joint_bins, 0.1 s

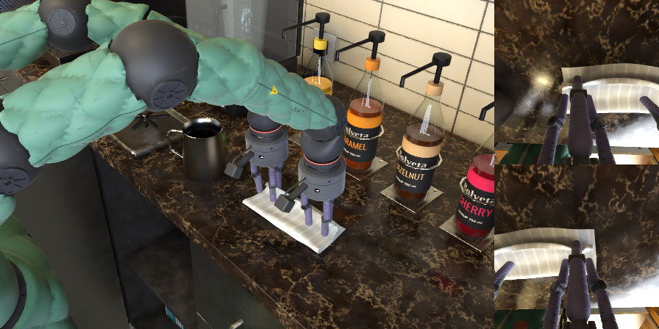R joints 11 28 24 72 -25 48 -29, 615 -316 28, 10 0 -99, 53 -85 5, 33. L joints -32 64 9 57 -24 59 77, 610 -176 28, 11 1 -99, 53 -85 5, 33. Torso joints 323. Camera 35 -782 681, 53 62 -58, 76 -65 0

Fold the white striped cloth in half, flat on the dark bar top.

128 128 128 128 129 126 127 82 128 129 127 126 128 129 127 82 128
